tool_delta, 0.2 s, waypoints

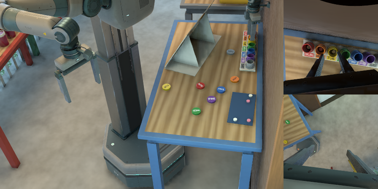R -322 897 1041, 0 100 0, -74 0 -68, 128. L 501 1290 1850, 0 100 0, 7 0 -100, 52. Base. Camera 1356, -8 67 74, 99 11 0

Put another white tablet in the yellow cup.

R500500500 L494489500500500463500 B500500500
